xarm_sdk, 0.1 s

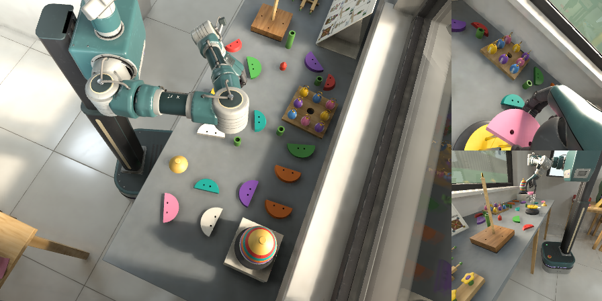R 401 69 987, -4 -1 -100, 94 -35 -4, 48, tips 15 15 124, 23 78 125, 6 78 125, -10 42 56, -22 41 51. Base. Camera 384 -652 2061, 1 38 -93, 100 6 4
arm.set_servo_cartesian([401.4, 68.5, 987.5, -177.9, 1.3, 69.5])
arm.set_gripper_position(422)
arm.move_thumb(14.9, 15.0, 124.3)
arm.move_index(23.5, 77.6, 125.3)
arm.move_middle(6.4, 77.8, 125.3)
arm.move_ring(-10.4, 42.4, 56.1)
arm.move_little(-21.7, 41.4, 50.9)
base.move(0.0, 0.0, 0.0)

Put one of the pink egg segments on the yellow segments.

arm.set_servo_cartesian([401.9, 68.8, 985.9, -177.9, 1.2, 69.5])
arm.set_gripper_position(290)
arm.move_thumb(15.3, 26.7, 122.4)
arm.move_index(22.8, 71.4, 124.5)
arm.move_middle(6.4, 72.6, 123.9)
arm.move_ring(-10.6, 42.6, 55.8)
arm.move_little(-21.3, 41.4, 50.8)
